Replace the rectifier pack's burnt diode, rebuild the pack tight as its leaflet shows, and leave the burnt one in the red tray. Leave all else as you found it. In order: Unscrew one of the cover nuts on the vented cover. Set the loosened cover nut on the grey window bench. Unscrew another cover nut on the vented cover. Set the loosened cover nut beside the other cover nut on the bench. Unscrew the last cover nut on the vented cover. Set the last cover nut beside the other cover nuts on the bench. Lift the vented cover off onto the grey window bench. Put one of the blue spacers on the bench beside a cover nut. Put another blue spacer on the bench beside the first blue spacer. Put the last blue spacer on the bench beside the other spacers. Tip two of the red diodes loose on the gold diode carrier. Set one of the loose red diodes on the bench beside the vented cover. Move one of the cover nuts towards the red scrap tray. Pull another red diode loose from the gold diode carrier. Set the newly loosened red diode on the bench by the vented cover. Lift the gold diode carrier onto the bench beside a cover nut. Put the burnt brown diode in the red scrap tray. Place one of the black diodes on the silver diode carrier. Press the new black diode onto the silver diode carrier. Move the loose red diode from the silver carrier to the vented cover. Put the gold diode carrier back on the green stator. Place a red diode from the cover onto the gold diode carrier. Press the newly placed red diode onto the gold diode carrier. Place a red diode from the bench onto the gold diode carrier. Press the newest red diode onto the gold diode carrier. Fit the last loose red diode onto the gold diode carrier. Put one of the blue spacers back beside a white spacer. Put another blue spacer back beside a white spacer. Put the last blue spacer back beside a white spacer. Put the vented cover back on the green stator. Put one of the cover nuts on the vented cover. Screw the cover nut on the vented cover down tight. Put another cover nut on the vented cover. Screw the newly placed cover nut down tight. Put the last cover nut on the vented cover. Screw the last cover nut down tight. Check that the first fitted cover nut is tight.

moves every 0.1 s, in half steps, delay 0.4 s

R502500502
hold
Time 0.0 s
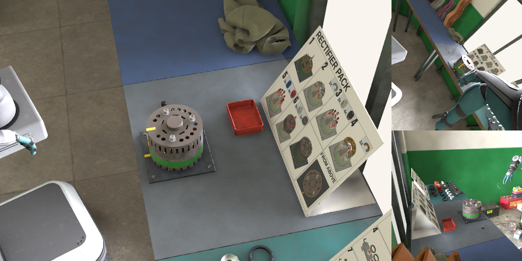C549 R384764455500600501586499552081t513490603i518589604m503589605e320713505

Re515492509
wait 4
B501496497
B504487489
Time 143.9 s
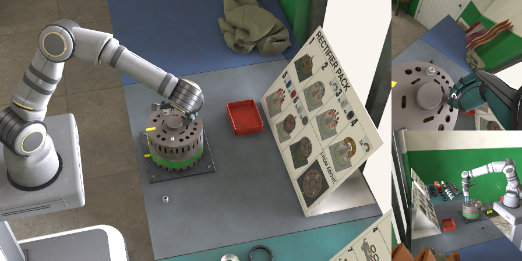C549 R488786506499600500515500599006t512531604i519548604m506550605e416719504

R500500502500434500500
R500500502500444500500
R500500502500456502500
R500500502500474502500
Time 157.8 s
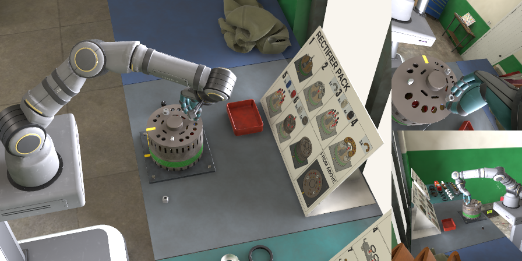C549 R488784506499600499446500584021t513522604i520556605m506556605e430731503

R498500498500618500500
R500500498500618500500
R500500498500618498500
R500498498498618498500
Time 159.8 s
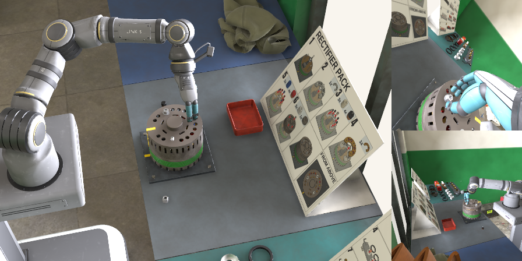C549 R488783504501600499502499400021t513522604i520556605m506556605e407747536

R502508498e505490493
hold
hold
hold
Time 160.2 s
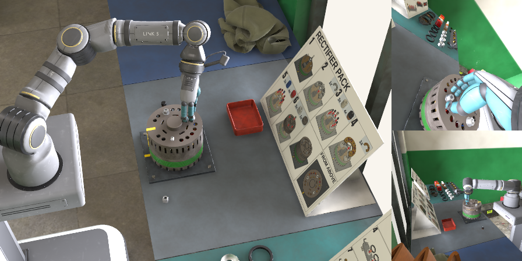C549 R487785504501600499469499405021t513522604i520556605m506556605e415746531

R500500500
hold
Rt500503500i500499501m500497500
Rt500505500i500497501m500495500
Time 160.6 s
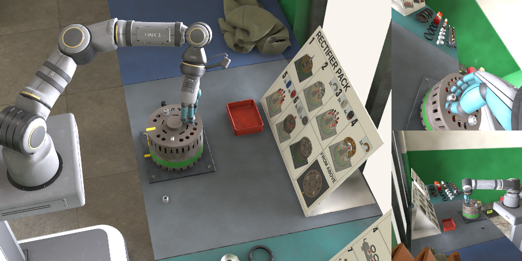C549 R487786504501600499467499406021t513522604i520556605m506556605e416744531

Rt500505500i500496500m500495500
Rt500505500i500494500m500495500
Rt500504500i500495500
Rt500503499i500498499m500498499
Rt501510497i499496498m499495498
Rt502517494i499493497m499492496
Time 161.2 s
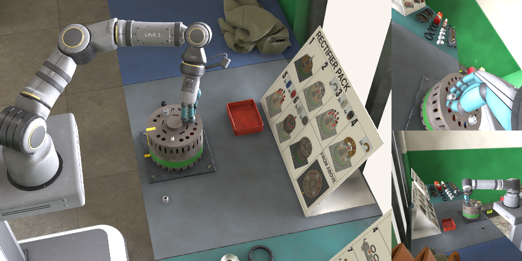C549 R487786504501600499467499405012t513527604i520552605m506551605e416745531

Rt502518493i498491497m499491496
Rt501518493i498490497m500491496
hold
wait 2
R502498498500488500500
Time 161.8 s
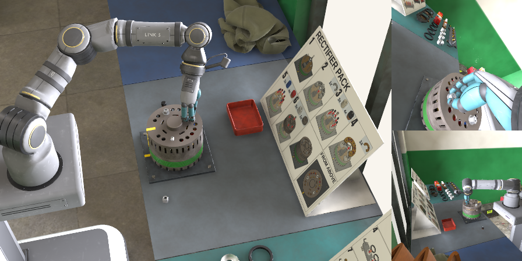C549 R487786505501600499467499405006t513530604i520549605m505549605e416745531

R502498498500474500500t501516494i499492497
R500498498500456500500i499493497m499492496
R500498498500442500500t501515494
R500500498500434500500
R500498496500432500500
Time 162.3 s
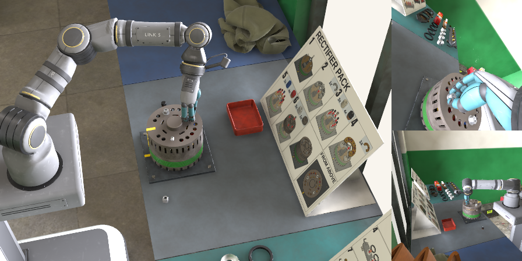C549 R487786504501600499471499404006t513530604i520549605m505549605e414744532

R500498496500432500500t501517493i498493497m500492496
R500498496500432500500i498492497m500491496
R500498496500432500500t501518493
R500498496500432500500t500518493
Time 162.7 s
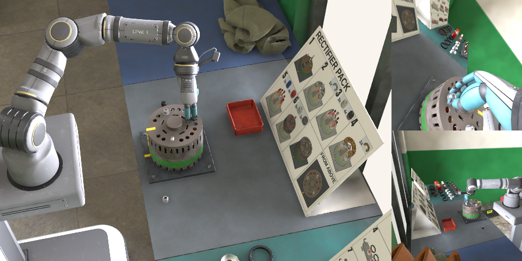C549 R488786504501600499507499400006t513530604i520548605m504548605e403739534

R502498498500432500500
R502500498500432500500
R502500498500432500500
R502498496500432500500t501516494
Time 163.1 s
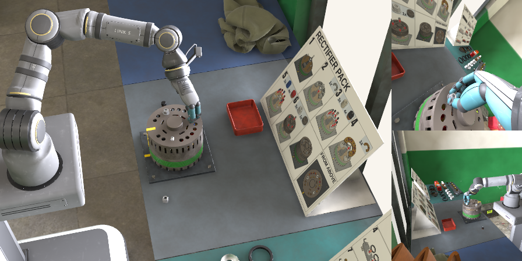C549 R488786504501600500544499410006t513530604i520549605m504548605e396733533

R502498498502432500500
R502498498502432500500
R502498498500432500500t500515494i499493498m501493496
R502500498500432500500
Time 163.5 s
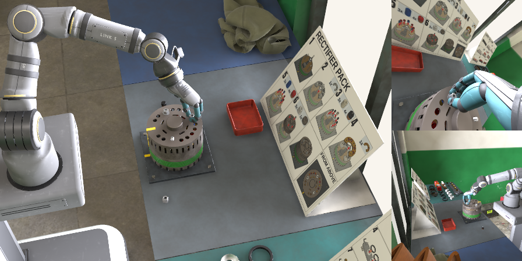C549 R488786504501600500582499442005t513530604i520548605m504548605e388720522

R502500498500432502500t500514494i498494498
R502500498500430502500t500514495i498494498m500494497
R502500500500430502500t500513495i498495498
R502500500502432500500t500514495i499494498
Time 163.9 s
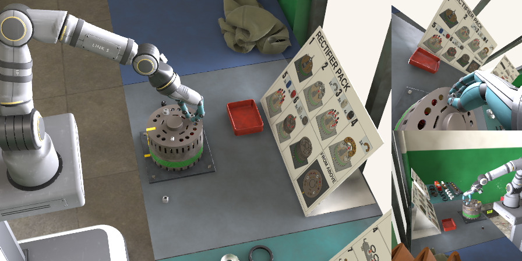C549 R489786505501600500598499483005t513530604i520548605m505548605e389709503

R502500500502432500500m500493497e522506500
R502500500502432500500t500515494i498493497e529512525
R502500500502430500500m499492496e538518542
R502500502502430500500
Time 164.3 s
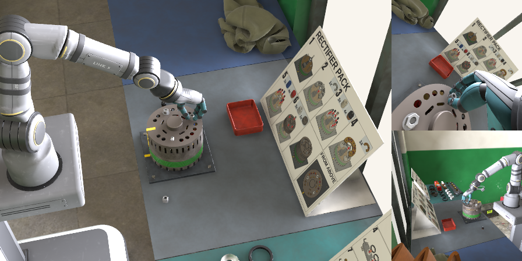C549 R489786505500600500598500521006t512530604i520549605m505548605e393706490

R502500502500430500500t501515494e555528547
R502500500500432500500t502517493i499492497m500491495e559534548
R502500500500432500500e563542550
R502500500500432500500e565546542
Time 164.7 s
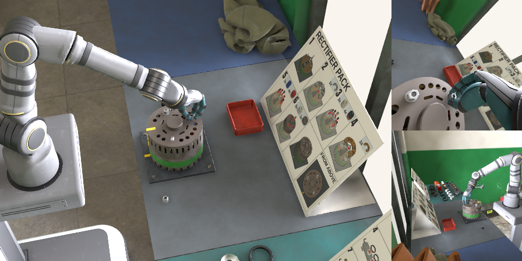C549 R489786505500600501580500561005t512530604i520549605m505548605e398707492

R502500502500430502500t501517493e566550534
R502500502500430502500
R502500502500430502500e560550518
R500500502500432500500
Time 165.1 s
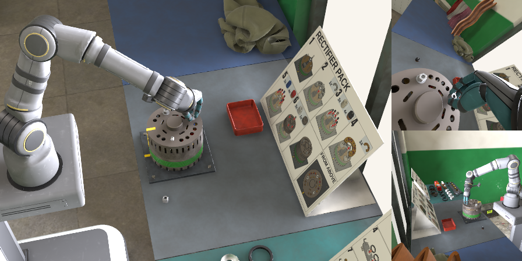C549 R489786505500600501546499589005t512530604i520548605m505548605e408713500

R500500502498432500500
R500500502498432500500t501516494i498493498m499492496
R500500502498430502500
R500500502500432502500
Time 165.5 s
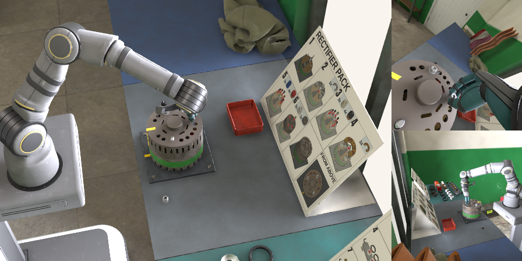C549 R489786506499600501503499600005t512530604i520548605m505548605e419721504

R500500502500444502500t501515494i498494497
R500500502500458500500t501514495i498494498
R500496502498474500500t501513496i499495498m500493496
R500494502t501513495i499494498m500492496
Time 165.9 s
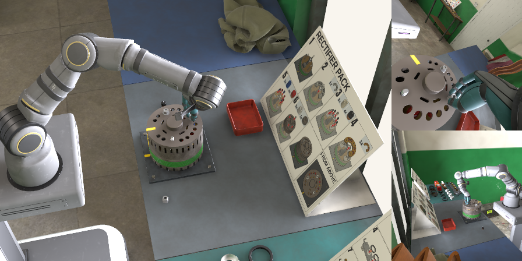C549 R488786506499600500456500590005t512530604i520548605m505548605e429730503

R500492502
Rm500493496
R498494502t500511496
hold
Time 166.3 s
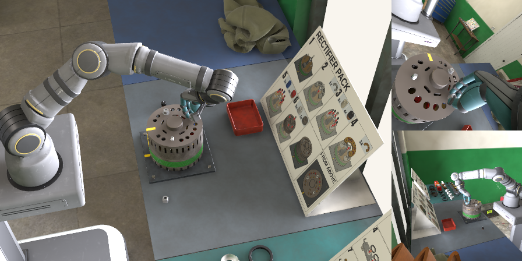C549 R488786506499600500436500576005t513530604i520549605m505548605e431733503

hold
R498498502
R498500502t499508497i499496498m500495497
Rt500503499i500499499m500498499
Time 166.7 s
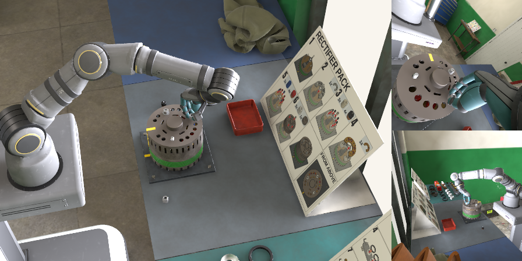C549 R488785506499600499434500575005t513531604i520549605m505548606e432733503

Rt500499500i500501500m500501500
Ri500502500m500502500
Rt500499500m500503501
R500502500t500499499i500503500m500504500
Rt500495500i500505501m500507500
Rt500494500
Ri500503500
Rt500498501
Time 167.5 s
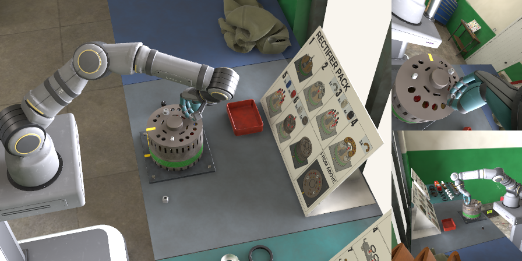C549 R488785506499600499434500575010t513528604i520551605m505550605e432733503

hold
Rm501500500
hold
hold
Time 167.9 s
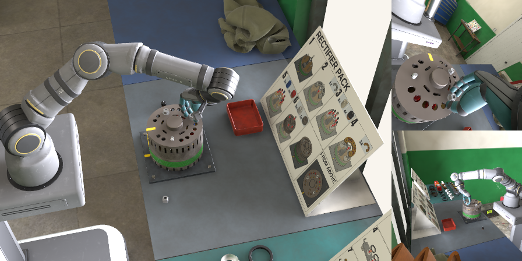C549 R488786506499600499434500575020t513522604i520555606m505556605e432733503

R500492500500506500500
R500486500500514500500
R500484498502526500500
R500484498502540500500
R500488498500570500500
R500492498500598500500
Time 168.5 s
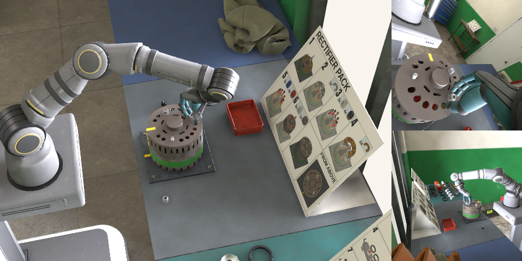C549 R488786506499600499435500576021t513522605i520556605m506556605e432733503

R500496498500616500500
R500498498500620500500
R500500498500622500500
R500500496500622500500
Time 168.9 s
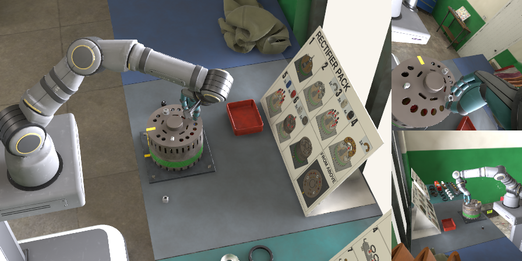C549 R488783506499600500457500590021t513522605i520556605m506556605e428729504

R500500496500622500500
R498500498500622500500e405500558
R500498500498622498500
R500498500498622498500e429568610
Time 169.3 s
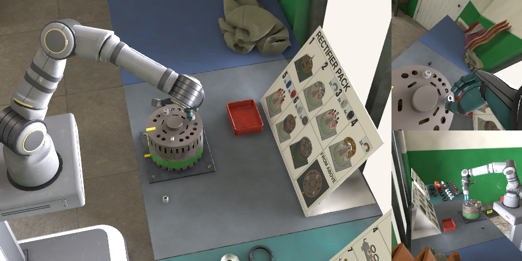C549 R489783506499600500531500595021t513522605i520556605m506556605e413719508

R502496500498622498500
R500496500498622498500e469630614
R502498502498622498500
R500502502498618500500e510610559
